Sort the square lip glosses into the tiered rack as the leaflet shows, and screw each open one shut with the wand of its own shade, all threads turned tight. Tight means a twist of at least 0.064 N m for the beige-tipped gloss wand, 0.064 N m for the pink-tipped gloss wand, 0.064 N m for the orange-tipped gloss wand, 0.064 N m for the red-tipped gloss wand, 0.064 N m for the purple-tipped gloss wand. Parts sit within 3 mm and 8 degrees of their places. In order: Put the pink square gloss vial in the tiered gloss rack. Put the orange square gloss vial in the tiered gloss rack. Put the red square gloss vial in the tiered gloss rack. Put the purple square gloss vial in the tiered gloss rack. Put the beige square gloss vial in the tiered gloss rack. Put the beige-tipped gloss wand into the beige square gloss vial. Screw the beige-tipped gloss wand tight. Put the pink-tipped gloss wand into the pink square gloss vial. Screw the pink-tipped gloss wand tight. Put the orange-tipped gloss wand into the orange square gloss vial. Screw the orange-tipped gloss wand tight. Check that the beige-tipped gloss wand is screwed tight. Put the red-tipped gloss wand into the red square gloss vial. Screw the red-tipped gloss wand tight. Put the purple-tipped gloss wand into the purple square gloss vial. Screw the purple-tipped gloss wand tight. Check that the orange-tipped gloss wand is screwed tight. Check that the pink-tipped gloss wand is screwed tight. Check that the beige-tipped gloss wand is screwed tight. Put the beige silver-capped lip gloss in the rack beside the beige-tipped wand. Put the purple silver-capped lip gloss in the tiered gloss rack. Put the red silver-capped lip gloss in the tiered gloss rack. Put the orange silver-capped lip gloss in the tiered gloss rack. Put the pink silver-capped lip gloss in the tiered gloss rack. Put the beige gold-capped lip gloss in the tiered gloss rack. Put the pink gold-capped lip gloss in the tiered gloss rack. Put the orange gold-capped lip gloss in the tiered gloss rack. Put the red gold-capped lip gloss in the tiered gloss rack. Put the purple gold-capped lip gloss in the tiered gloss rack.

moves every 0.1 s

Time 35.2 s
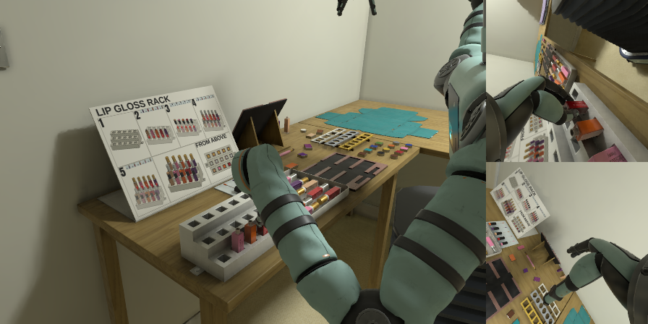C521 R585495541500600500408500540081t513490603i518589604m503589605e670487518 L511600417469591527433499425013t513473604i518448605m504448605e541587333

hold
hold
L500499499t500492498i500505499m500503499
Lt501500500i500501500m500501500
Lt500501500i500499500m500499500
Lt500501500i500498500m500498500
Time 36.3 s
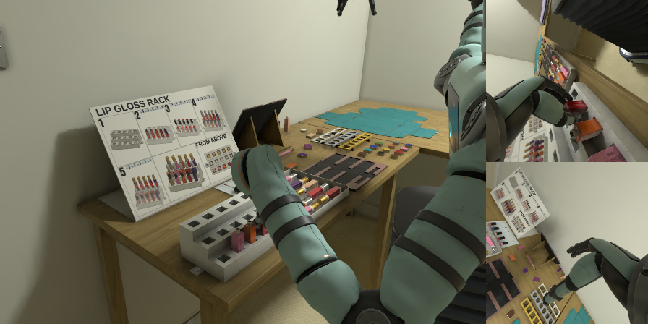C521 R585495541500600500408500540081t513490603i518589604m503589605e670487518 L511600417469591527433499425026t513480605i518441605m503441605e541587333

hold
hold
hold
L501494499
L501489499
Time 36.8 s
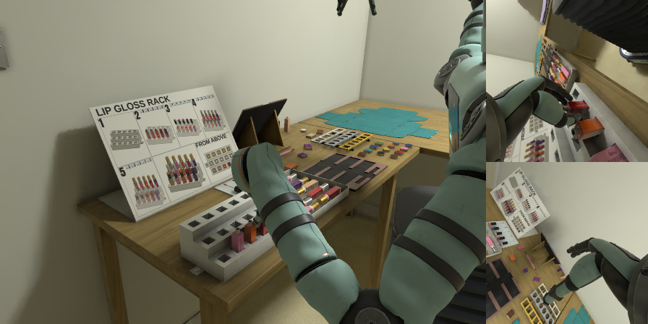C521 R585495541500600500408500540081t513490603i518589604m503589605e670487518 L511598417469591527433499425027t513480605i518441605m503441605e541587333

L501483499
L500476499e489489501
L499473497
L496474493500499499500t500501500i500499500m500499500
L487478484498497497500
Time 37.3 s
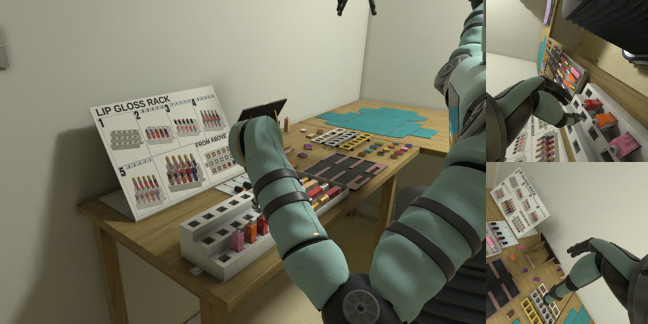C521 R586495541500600500408500540081t513490603i518589604m503589605e670486518 L509586415469592526434499425028t513481605i518440605m503440605e535580331

L479481474496495494500t500502500i500498500m500498500
L474483468496494492500i500499500m500499500
L472483466495494492500i500499500m500499500e493475486
L472484465495494493500t500501500
L472484465495493493500t500501500i500499500m500499500
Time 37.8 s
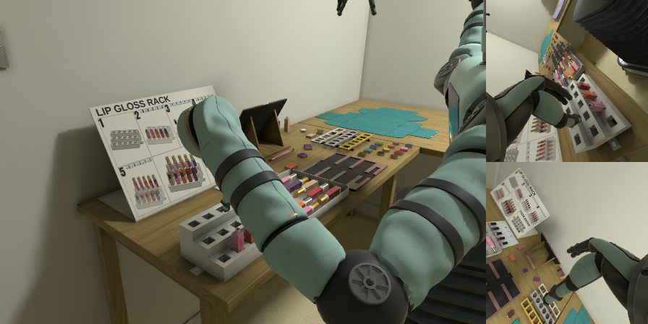C521 R585495541500600500408500540081t513490603i518589604m503589605e670486518 L494577397481597515443501418031t513482605i518439605m503439606e530565323

L473484466495493493500t500501500i500499500
L473483466495493493500t500502500i500498500m500499500
L473483466495494493500i500499500m500499500
L473484467495494493500i500499500m500498500
L473485468495494494500m500499500
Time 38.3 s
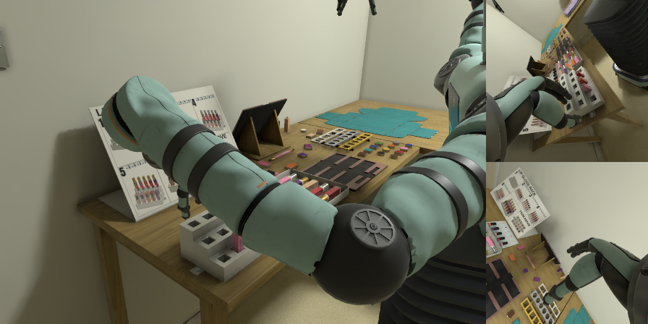C521 R585495541500600500408500540081t513490603i518589604m503589605e670486518 L479569378494600505454502411034t513484605i518437605m503437606e527550320

L475486470495494494500
L481489478496495496500
L489493486497497498500
L496496494
hold
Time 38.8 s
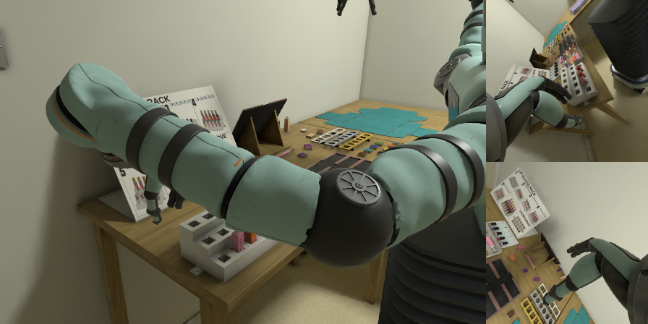C521 R585495541500600500408500540081t513490603i518589604m503589605e670486518 L471565369500600500460500408035t513484605i518437606m503437606e523542322

L501499500
hold
L501498500
R501503500e497503500 Le498504502
R500508501499500499500e496508501 Le497506501
R500512500e495513501 L501498500e496507500
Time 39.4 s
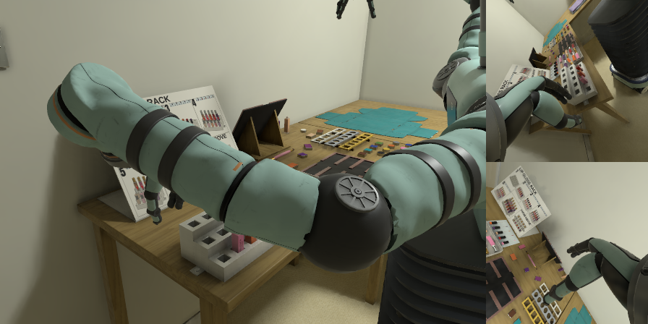C521 R585498541501600500408501540081t513490603i518589604m503589605e669488518 L471565369500600499460499408035t513484605i518437605m503437606e523543322

R500513500e496516500 Le495507499
R501512500e497516499 L501498500e495507499
R503508499e498513499 L502499500e496506500
R504503498
R504499498501500501500 L502498499
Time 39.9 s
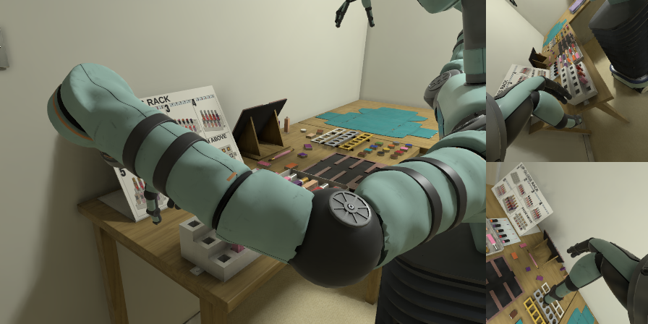C521 R585503541501600500408501540081t513490603i518589604m503589605e669496517 L471565369500600499460499408035t513484605i518437606m503437606e521546321

hold
R502499500500500500500
hold
hold
R500502500e497502500 L500501500e498502502
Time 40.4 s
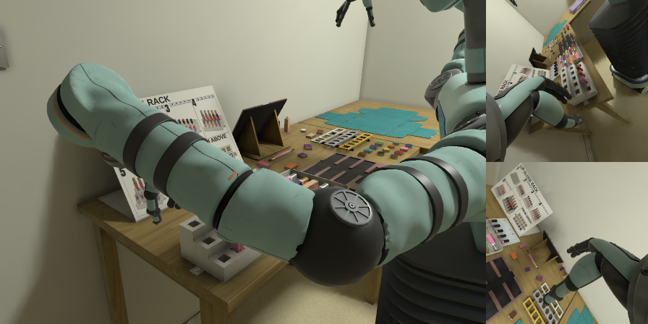C521 R585503541500600500408500540081t513490603i518589604m503589605e669495517 L471565369500600500460500408035t513484605i518437605m503437606e521546321

R500508501500500499500e495508500 L500508500500500499500e496511502
R499516501e493516499 L500519500e494524502
R498523501e494523499 L496533501499500498500e493532502
R498527501499500500500e496526499 L493546503498500496500e491536505
R500524500e496525499 L493546503498500496500e490535506
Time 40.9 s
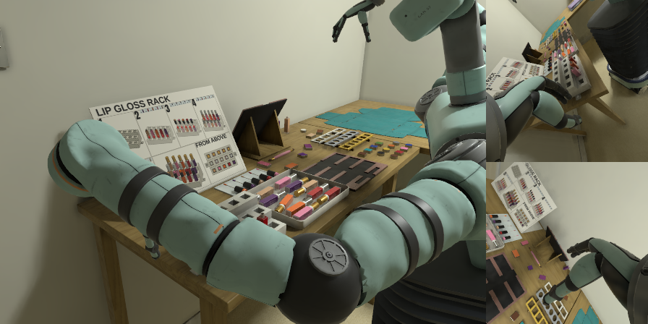C521 R584516542501600499408502540081t513490603i518589604m503589605e668505517 L469584370505600498460500408035t513484605i518437606m503437606e518560323

R502519499e495526501 L495540502498500496500e491533505
R504516499e492530507 L497537502498500497500e491531505
R504516499e490535514 L497538502498500497500e491532505
R503514499e488538518 L496536502498500496500e490532505
R504508499501500500500e486534517 L497526502499500497500e491526503
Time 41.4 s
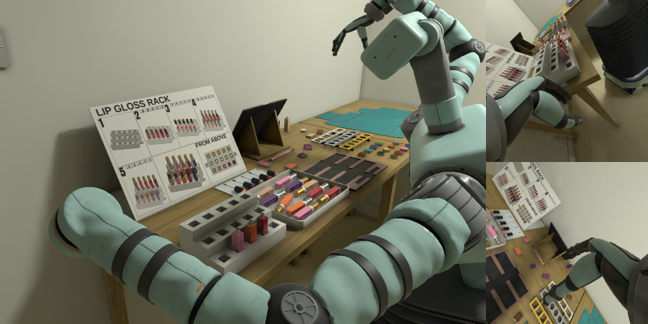C521 R585525541501600500408501540081t513490603i518589604m503590605e664524521 L466606371512599494460499408035t513484605i518437606m503437606e513577325

R505501498e491519511
R505497498500500500500
hold
hold
hold
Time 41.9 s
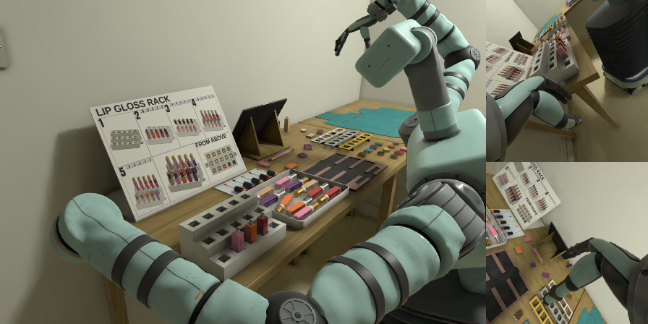C521 R586525541500600500408500540081t513490603i518589604m503590605e663529523 L466606371512599494460499408035t513484605i518437606m503437606e513580324

R497503506500499500500m500499500
R497506511501498500500t500502501i500498501m500497500e493509514
R497511521502497499500t500506501i500496501m500498500
R495515531503496499500t500502501i500498501m500498500
R493518535503496499500t500504501i500498501
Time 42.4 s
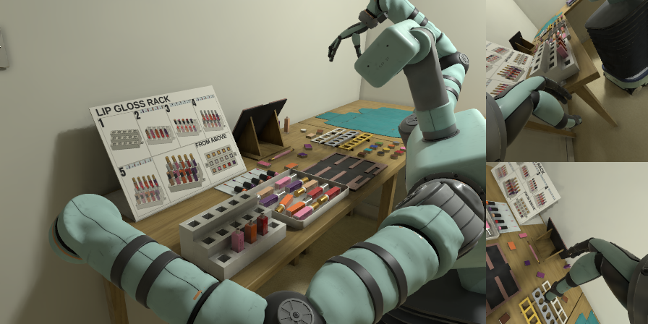C521 R583531552501600503406500535081t513493604i518586605m503587605e660533530 L466607371512599494460499408035t513484605i518437606m503437606e513580324

R493520536504495499500t500511503i500493502m500495501
R493520537504495499500t500503500i500496500m500496500
R492519537504495499500t500506501i500497501m500497500
R492520536504495499500t500496499i500504499
R493520537504495499500t500500499i500503498m500495499
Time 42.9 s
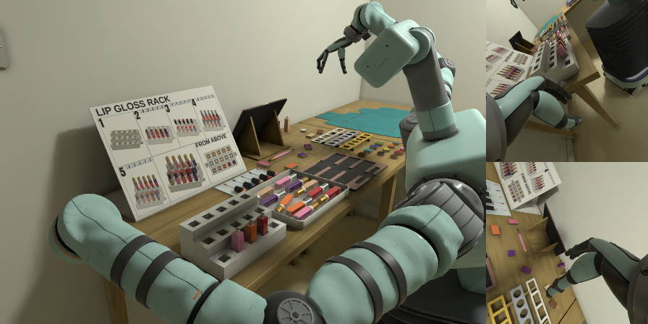C521 R578542573503600509403500526072t513498605i518582606m503583605e655539536 L466607371512599494460499408035t513484605i518437606m503437606e513580324

R492520537505495499500t500499499m500495500
R491521536505496499500t500503499i500497499m500495500
R490521534504496499500t500501499i500496500m500496500
R488522532504495499500t500503500i500495500m500495500
R485524529504495500500t500504500i500495500
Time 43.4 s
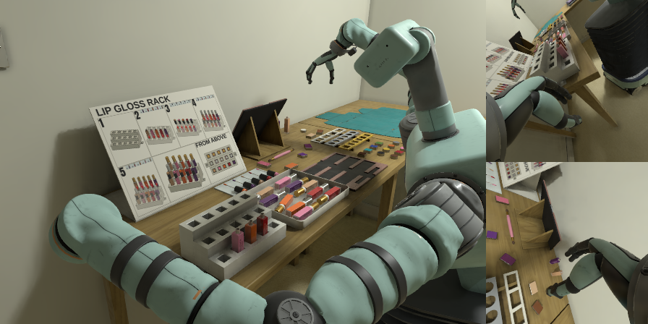C521 R572555593504599516401501516062t513501605i518577605m504575605e646542542 L466607371512599494460499408035t513484605i518437606m503437606e513580324

R482525526504496500500t500504500i500495500m500496500
R479526524504496500500t500504500i500495500m500497500
R477527522504496500500t500504500i500495500m500496500
R476527520504496500500t500504500i500495500
R476528519504496500500t500504500i500495500m500495500
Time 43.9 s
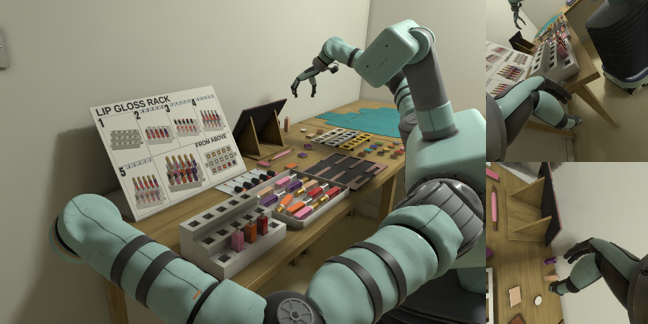C521 R559571606503598522400501508050t513507605i518570605m504569605e633548548 L466607371512599494460499408035t513484605i518437606m503437606e513580324

R476529519504496501500t500504500i500496500
R476528519504496501500t500504500i500495500m500496500
R476527519504496500500t500504500
R478524518504497500500t500504500i500497500m500498500
R484517512503498500500i500498500
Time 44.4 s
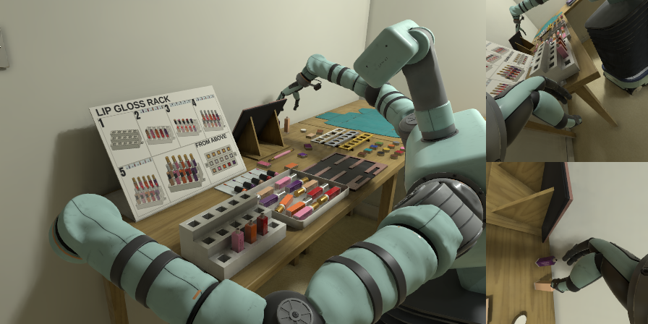C521 R546586617501596527400501500039t513513605i518564605m504565605e616557551 L466607371512599494460499408035t513484605i518437605m503437606e513580324

R491509506502499500500t500510498i500493499m500496499
R496503502t500501500i501500500m500499500
Rt500499500i500502500
hold
Rt500499500
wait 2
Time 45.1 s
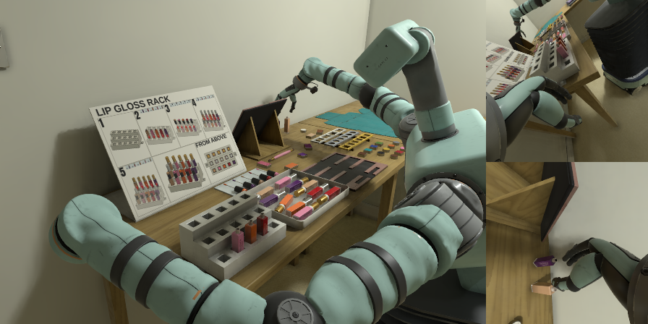C521 R544588618501596529400501500036t513515604i518564605m504563605e611559551 L466607371512599494460499408035t513484605i518437606m503437606e513580324

R502498498
R503497497
hold
hold
hold
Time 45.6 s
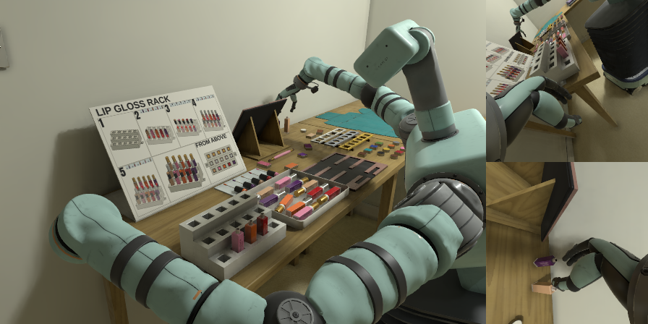C521 R545588618501596529400501500036t513515604i518564605m504563605e612559551 L466607371512599494460499408035t513484605i518437606m503437606e513580324

R497500499500499500500
R493502498i500499500
R488505497501499500500
R484508497501498501500i501500500
R486512498t500501500i500499500
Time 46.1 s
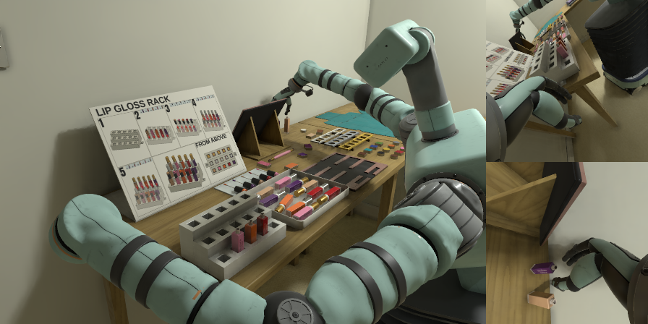C521 R538591617499596529400500497035t513515604i518563605m504563605e606560551 L466607371512599494460499408035t513484605i518437605m503437606e513580324

R491515499500499500500i500501500
R496517498t500505500i500497500m500499500
R499517498t500500501i500501500m499500500e499506500
R500512498t500504500i500497500m500498500
R501505498t500499500i500501500m500499500
